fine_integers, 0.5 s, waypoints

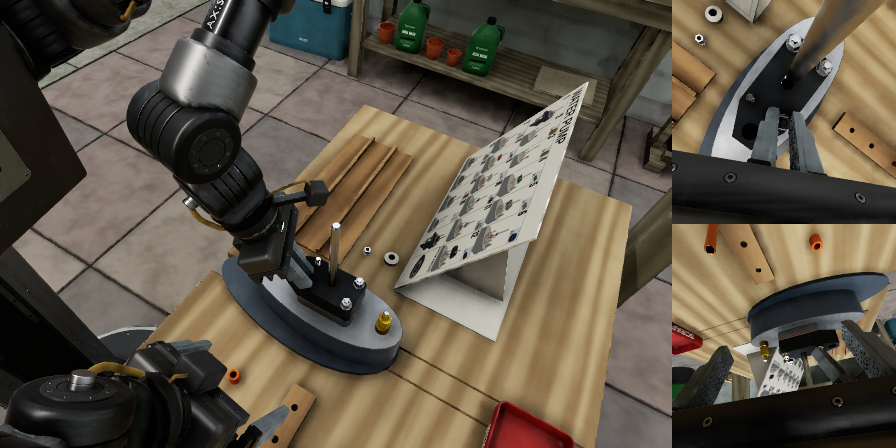R 469 -9 992, 17 56 -81, -96 29 0, 110. L 472 173 948, 43 12 -90, 27 -96 0, 12. Base. Camera 602 -128 1468, -18 61 -77, 94 34 5
46869,-893,99198,-15399,20833,5031,10993,47213,17270,94826,-29725,-4072,-6923,1208,0,0,0

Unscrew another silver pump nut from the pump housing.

46871,-889,99208,-15399,20831,5033,10993,47244,17264,94716,-27544,-9709,-6382,8,1,-1,-3
